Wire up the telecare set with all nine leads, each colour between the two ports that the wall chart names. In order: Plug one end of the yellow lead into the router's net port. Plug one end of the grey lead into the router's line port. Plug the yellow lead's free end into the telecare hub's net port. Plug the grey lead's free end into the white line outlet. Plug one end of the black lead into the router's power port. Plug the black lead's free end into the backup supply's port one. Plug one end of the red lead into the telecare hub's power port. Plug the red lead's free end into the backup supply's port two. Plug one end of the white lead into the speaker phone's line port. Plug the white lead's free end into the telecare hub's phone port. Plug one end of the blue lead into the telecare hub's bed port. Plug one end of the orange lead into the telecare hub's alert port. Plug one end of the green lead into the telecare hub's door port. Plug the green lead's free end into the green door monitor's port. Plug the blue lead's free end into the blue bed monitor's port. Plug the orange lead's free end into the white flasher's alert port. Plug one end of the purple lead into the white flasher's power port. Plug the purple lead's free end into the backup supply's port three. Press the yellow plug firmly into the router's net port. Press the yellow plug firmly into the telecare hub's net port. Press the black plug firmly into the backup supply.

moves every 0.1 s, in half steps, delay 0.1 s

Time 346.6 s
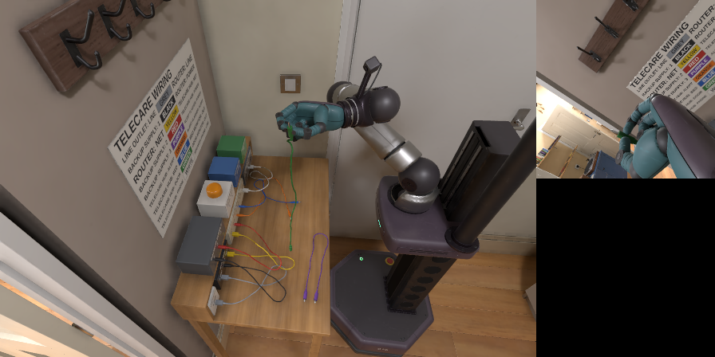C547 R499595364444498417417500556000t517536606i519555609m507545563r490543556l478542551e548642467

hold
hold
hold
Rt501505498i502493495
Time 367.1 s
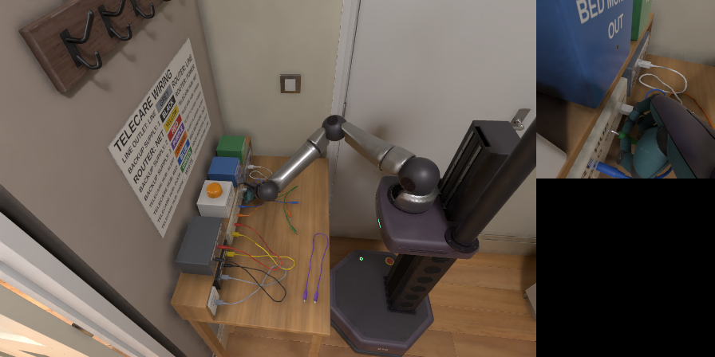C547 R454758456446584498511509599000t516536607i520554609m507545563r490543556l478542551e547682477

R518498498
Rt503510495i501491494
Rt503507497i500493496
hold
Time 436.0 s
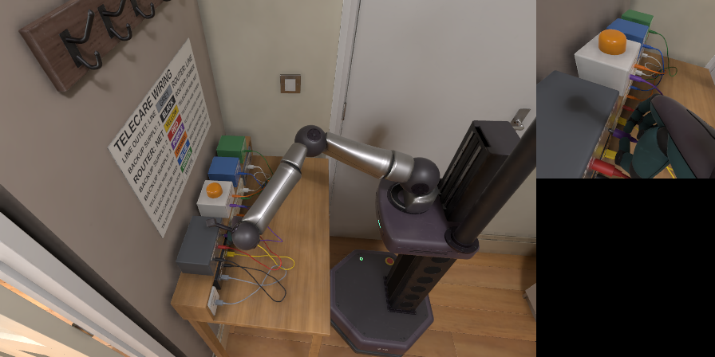C547 R448727389456590500515507599000t518535606i518556608m507545563r489543556l478542551e519654427

hold
Rt501507496i501493496
Rt502508496i502492496
Rt502509495i502491495
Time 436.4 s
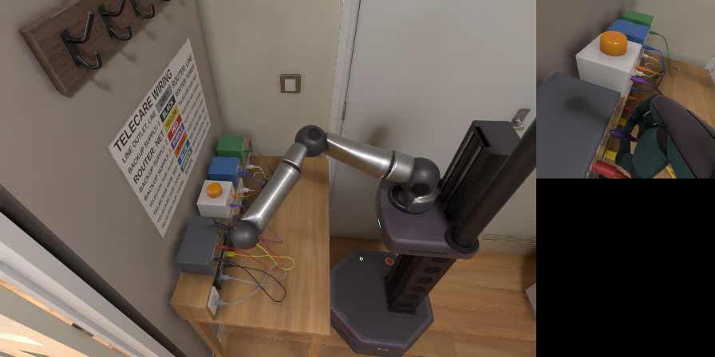C547 R447727389456590500515507599000t517535606i518556608m507545563r489543556l478542551e519654427

Rt502510495i502490494
R499498501t503516491i503485490r500500501
R494498500t503518489i503483488
R490496502t503519489i504482488
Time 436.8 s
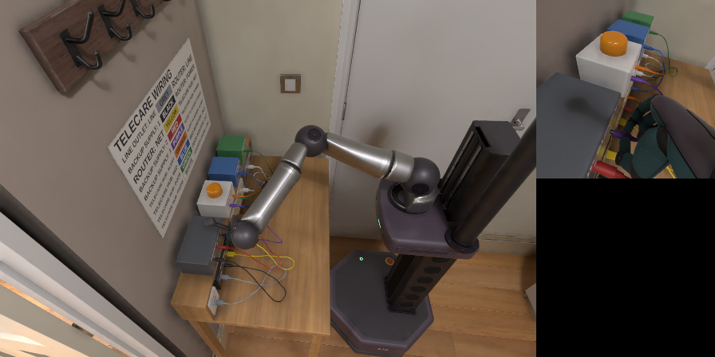C547 R447727389456590500515507599000t517535606i518556608m507545563r490543556l478542551e519654427

R487496502r500500499
R486496500
R484498502i504481487
R484498502
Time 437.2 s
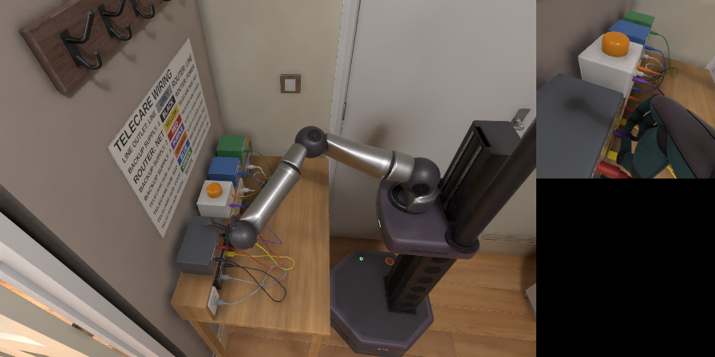C547 R446727389456590501515507599000t516536606i518557609m507545563r490543556l478542551e519655426

hold
hold
hold
R492498503
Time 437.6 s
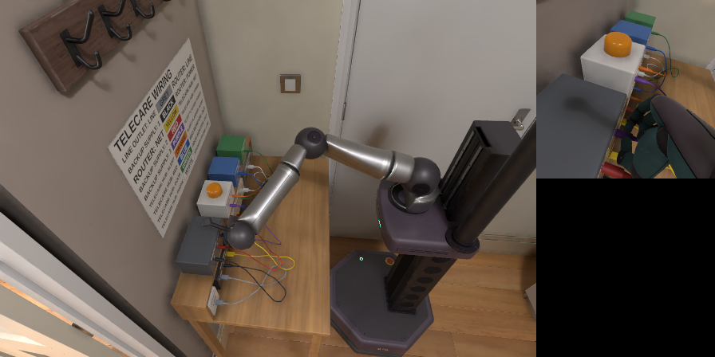C547 R445727389456590501515507599000t515537606i518557609m507545563r490543556l478542551e519655425

hold
R496498501
R499498501t504514492i503485490
Rt502505498i501494497
Rt500499500i500501500
R499498501t500497500i500503500
Rt500495500i500505500
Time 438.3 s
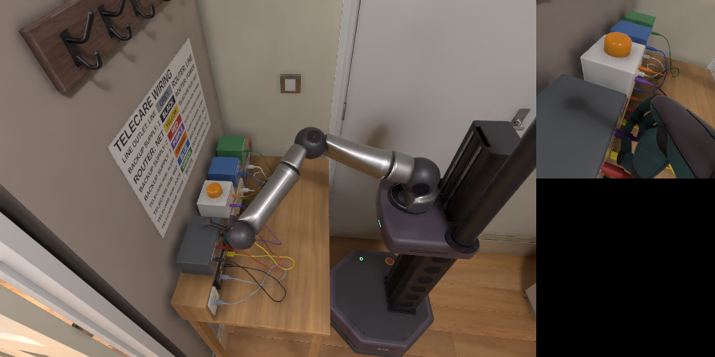C547 R445726389456590501515507599000t516536606i518558609m507545563r490543556l478542551e519655426

Rt501492502i499507499m500499505r500498504l501498503
Rt501496501i499505499m500498507r500499504l500499503
Rt502496501i499502500m500499509r500498507l501498505
R504496499l500499503
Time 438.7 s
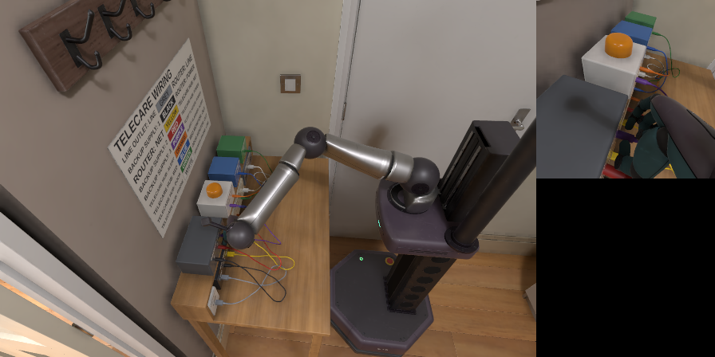C547 R444726389456590501515507599008t516531606i518565608m507543567r490541559l478541553e519655426

R510484498i500499500m500501504r500500503
R523470500500498500500t501497501r500500502l500500502
R558456498500490500500t500499500r500500502
R596448498503480500500t500501500r500500502e534446555
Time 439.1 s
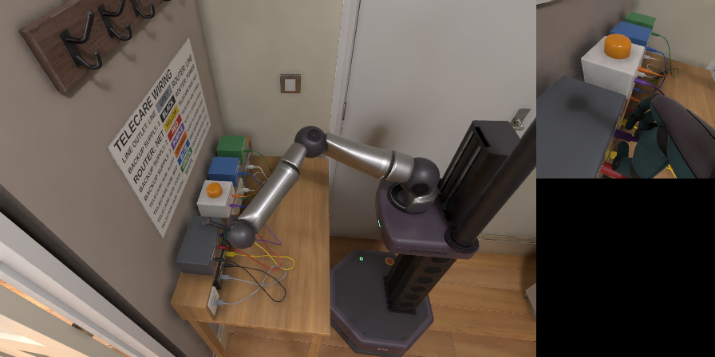C547 R445725389456590500515507599010t518529607i518564608m507544573r490541564l478539557e519653426

R627452495504470499500r500500502l501500502
R643462496506464500500t499495500i499506500
R647472494507460498500t497485504i497518505
R648478493507458498500t497483509i498520510e552444553
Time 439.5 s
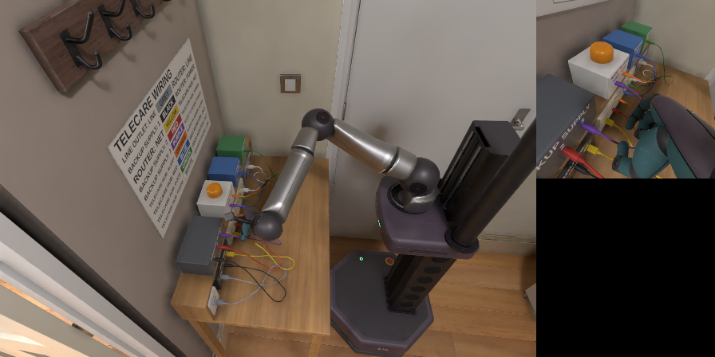C547 R463717388456590496500505600011t518528607i517565608m507544574r490541566l479539559e526643436

R648482493507458498500t498486509e549450544
R643484493506462500500t499493505e546456536
R619484495504472499500t500496502i500501501e537464525
R590486496503482500500t500498501
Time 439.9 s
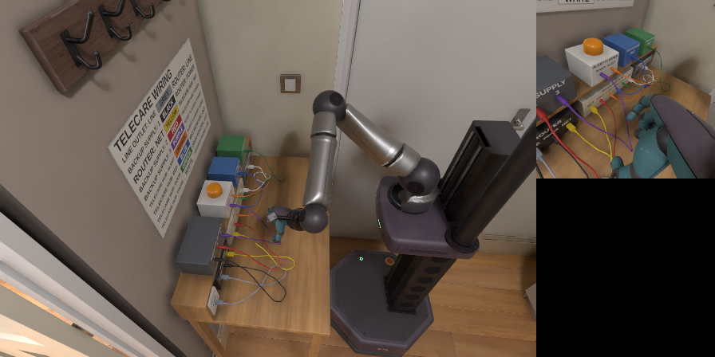C547 R488714386458590489476501597039t515510616i515585618m507544574r490541566l479539559e535634444

R554490499501492499500
R525494500
hold
hold
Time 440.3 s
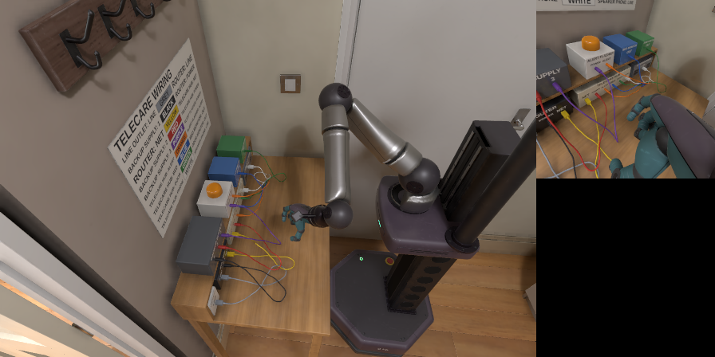C547 R499712385459590487469500595041t515508617i515586618m507544574r490541566l479539559e538630445

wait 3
Rt501498502i500503503
Rt502492505i500509506
Rt500486506i500515506
Rt495484503i500512503
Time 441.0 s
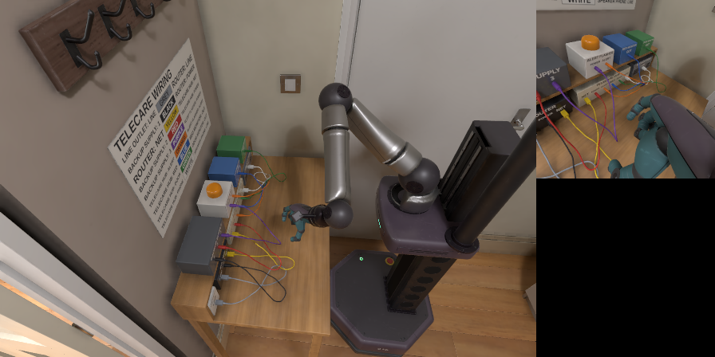C547 R499712385459590487469500595047t516505620i515590622m507544574r490541566l479539559e538630445

Rt498488501i500509500
Rt502494500
Rt502497500
hold
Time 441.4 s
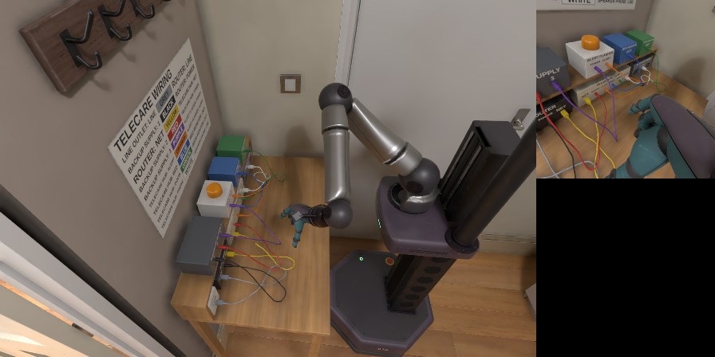C547 R499712385459590487469500595071t514488623i515605624m507544574r490541566l479539559e538630445

hold
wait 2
R489504500496506501500t500512502i500484502
R472512498489514503500t500514502i500483502
R445522497482528505500t500514501i500486501
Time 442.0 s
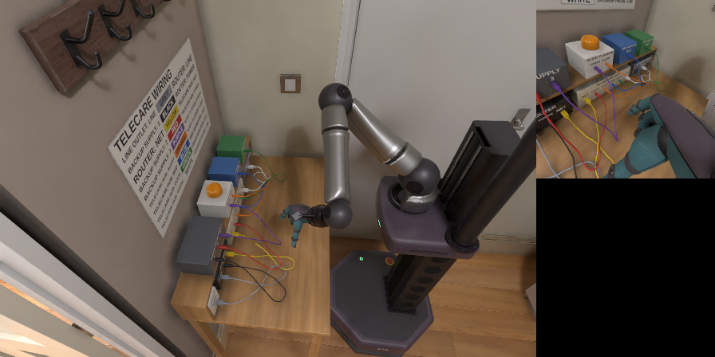C547 R498712385459590486471501596062t515492624i515596626m507544574r490541566l479539559e538631445

R424532499475538506500i500490500
R409538499469544509500i500490500e463558498
R405544498469546512500t500503498i500490499e459564494
R405548498472544512500t500509500i500489500e459566488
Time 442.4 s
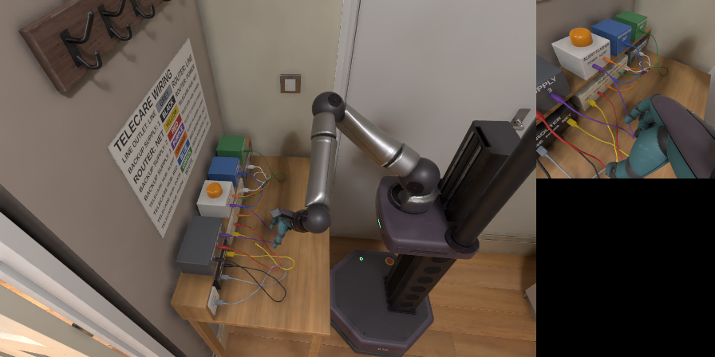C547 R485718384452586483491515599043t515504625i515581626m507544574r490541566l479539559e533637445

R408554497476538513500t500511500i500488500e460566481
R414564500480532512500t500511500i500489500
R424566501486524509500t500510500i500494500
R439560503492516506500t500510500i500497500
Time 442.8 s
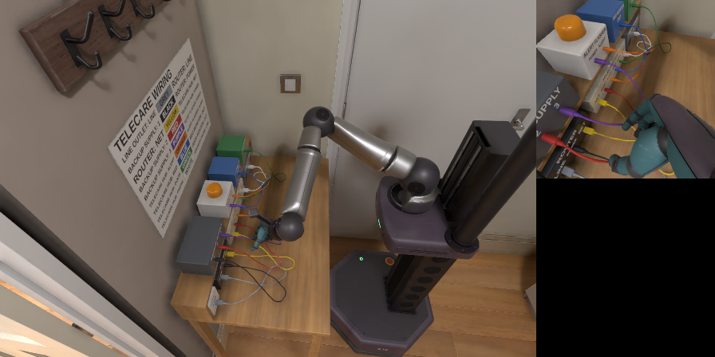C547 R469727384443581483512528595024t515516625i515567626m507544574r490541566l479539559e527648442

R456546502496508504500t500510500
R476528502497504503500t501507499i502489498r500500499l500500499
Rt500504500i500499500r500499500l500499500
R499502501499500501500
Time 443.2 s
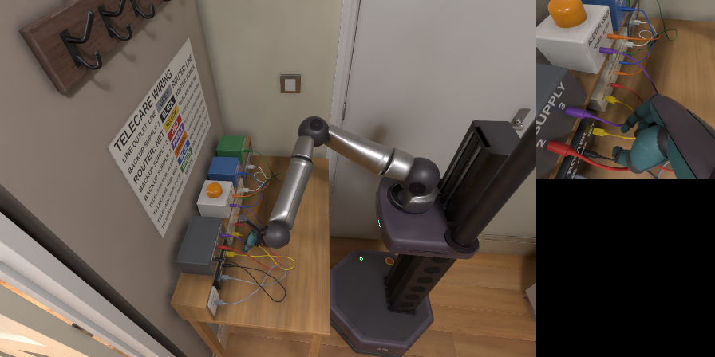C547 R461735384441579484516531594010t515527624i516561625m507544574r490541566l479539559e523655439

R501498501l500500501
hold
Rr500501500
R497508500i500501500
R484526499
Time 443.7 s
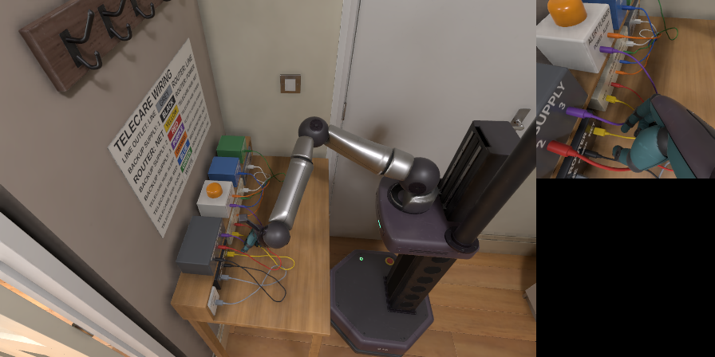C547 R461735384440579484516531594012t515527625i515565626m507544574r490540566l478539560e523655439

R473542499
R468548502
R469546506
R470542510
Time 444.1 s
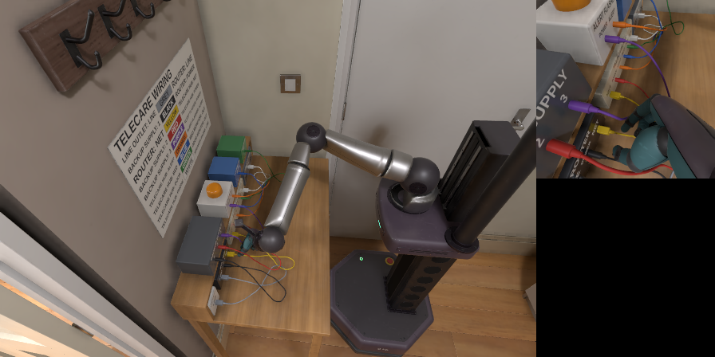C547 R457742384440579484516531594012t515527625i515565626m507544574r490541566l478539560e521659437

R472538515
R473534516
R480528515e496528501
hold
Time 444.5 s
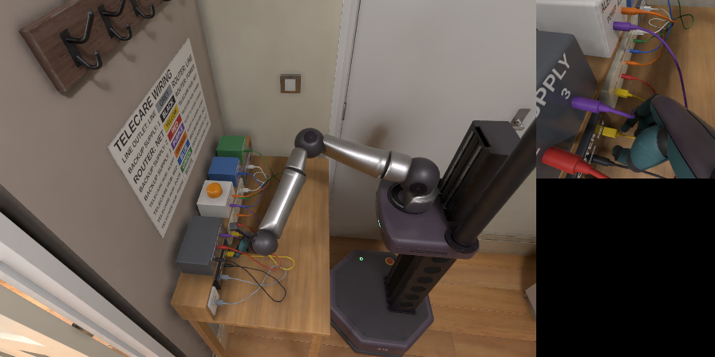C547 R451748386440579484516531594012t515527625i515565626m507544574r490541566l478539560e520664436

hold
hold
hold
R495510509
R486520514
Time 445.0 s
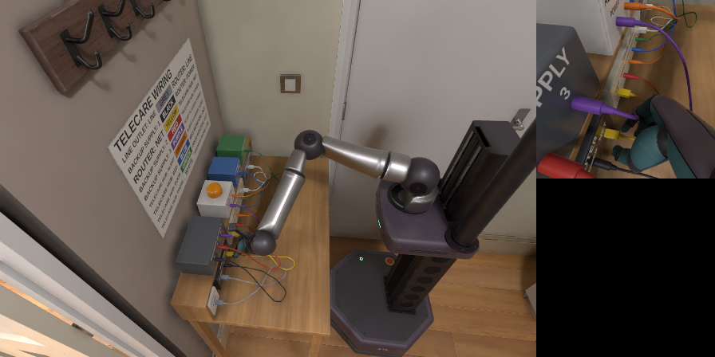C547 R450750387440579484516531594012t515527625i515565626m507544574r490541566l478539560e519666436

R480526512
R482522505
hold
hold
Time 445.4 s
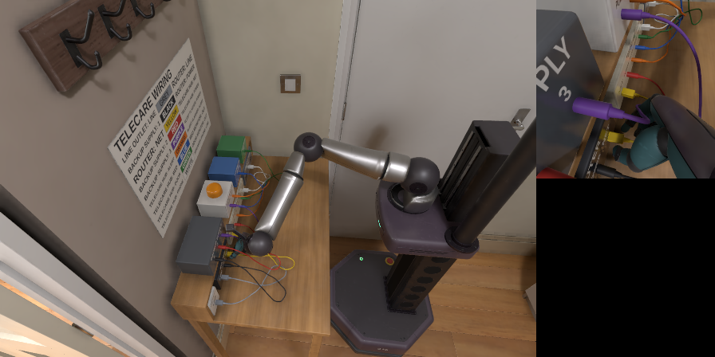C547 R448754388440579484516531594012t515527625i515565626m507544574r490541566l478539560e519669436

hold
Rt500506500i500495500
hold
Rt500506500i500494500
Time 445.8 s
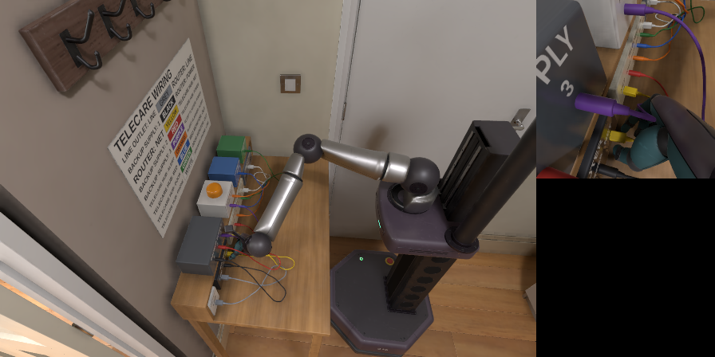C547 R447754388440579484516531594008t515530625i515563626m507544574r490541566l478539560e519669435

Rt500506500i500499500
Rt500505498i501494498
Rt501513496i502486496m500500498r500500497l500500498
Rt502520492i504478492m500500497l501500497
Rt502522492i504477491m500500497r500500497
